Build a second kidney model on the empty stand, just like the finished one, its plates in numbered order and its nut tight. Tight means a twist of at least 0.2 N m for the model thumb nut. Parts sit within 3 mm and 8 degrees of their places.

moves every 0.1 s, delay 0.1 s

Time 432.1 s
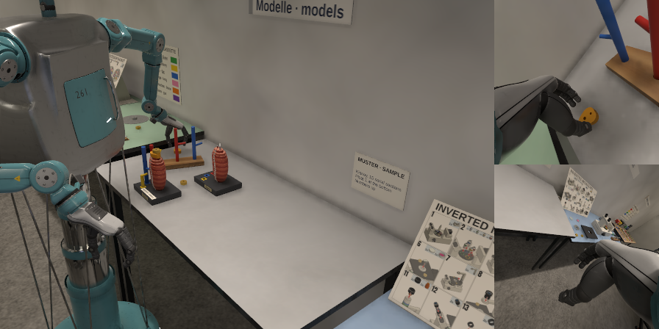C524 R423643446501600500597499475065t515507625i521587626m504587625e328586437 L418676705502600500406501466047t515484625i521422626m504422626e402560685

hold
L500500500
hold
Li500501500
L501503500500502500500
L503507500500503500500
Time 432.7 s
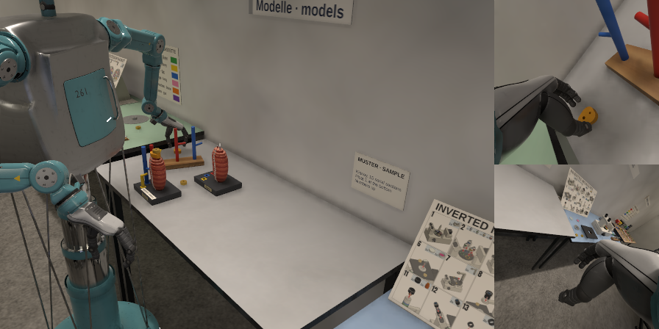C524 R423644446501600500597499475065t515507625i521587626m504587625e328586437 L418677705501600501406502466047t515484625i521422626m504422626e402562685

L503510500500503500500
L500512500
L499511500e499512496
L499509500e497509498
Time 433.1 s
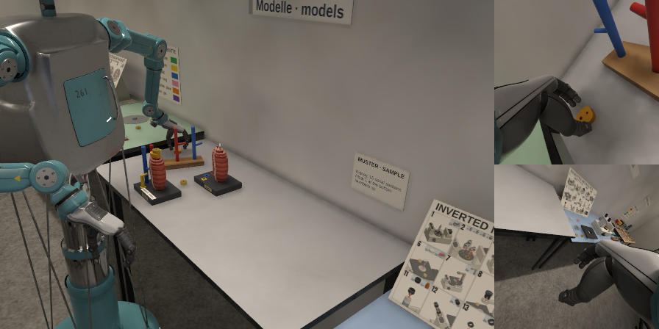C524 R423644446501600500597499475065t515507625i521587626m504587625e328585438 L419682705501600500405501469046t515484625i521423626m504422626e404567683

L499506501e498506499
L501505500e499504499
Le498501500
L501503500
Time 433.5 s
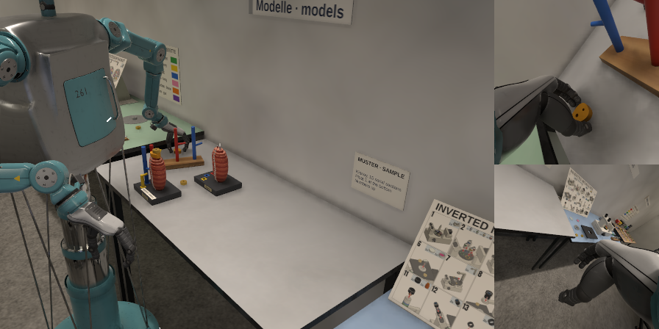C524 R423644446501600500597499475065t515507625i521587626m504587625e328586437 L419684705501600500405501469047t515485625i521423626m504422626e403569683

L500503500500500500500
Lt500498499
hold
hold
Li500502500m500502500
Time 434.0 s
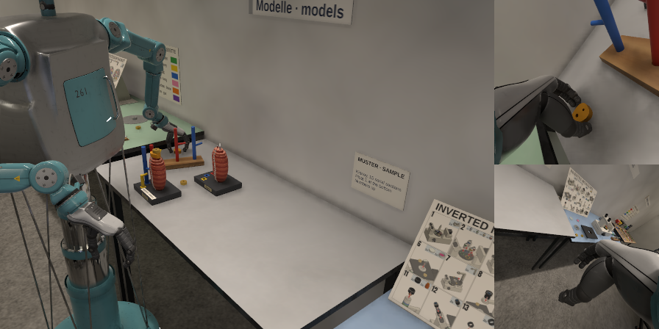C524 R423644446501600500597499475065t515507625i521587626m504587625e328586438 L419684705501600501405501469047t515485624i521423626m504422626e402569683

Lt500495501i500506500m500506500
hold
Li500506500m500506500
Lt500495500i500506500m500506500
Lt500494500i500506500m500506500
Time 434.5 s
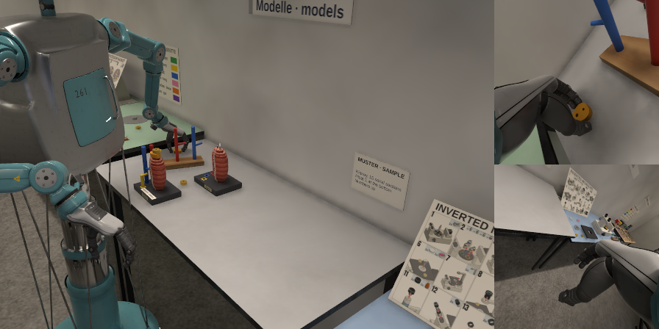C524 R423644446501600500597499475065t515507625i521587626m504587625e328586438 L419684705501600500405501469038t515483625i521430626m504429626e402568683

Lt500493500i500506500m500506500
Lt500492500i500506500m500506500
Lt500491499i500507500m500506500
L502503500t500496499i500501500m500506500
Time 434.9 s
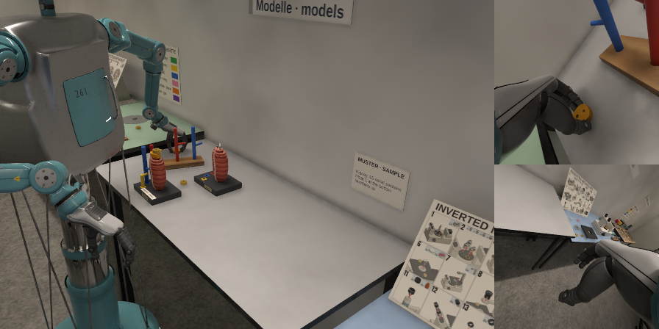C524 R423644446501600500597499475065t515507625i521587626m504587625e328586438 L418684705500600500405500469031t515482625i521435626m504436626e402568683

Lm500503500
Lt501489498i499506498m500501499
Lt501483497i499509497m500502498
Lt501479496i499512497m500504498
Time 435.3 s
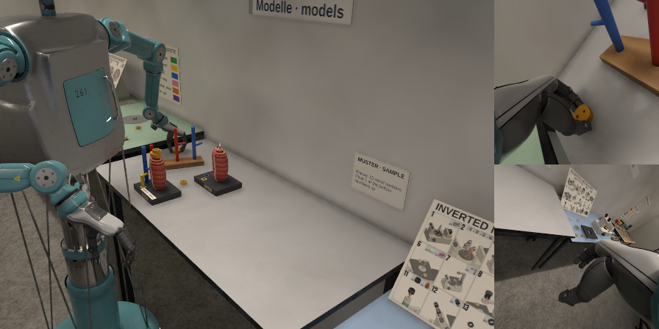C524 R423644446501600500597499475065t515507625i521587626m504587625e328586438 L419684705501600500405501469029t515482625i521437626m504439626e402569683

hold
hold
Lm500504498
hold
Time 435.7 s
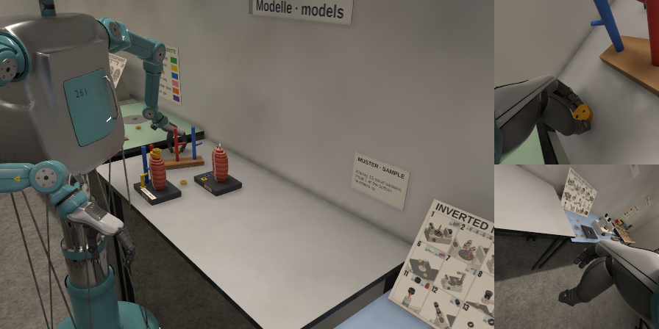C524 R423644446501600500597499475065t515507625i521587626m504587625e328586438 L419684705501600500405501469027t515481625i521438626m504439625e402569683

hold
hold
L501502500
Le497500501
L501501499
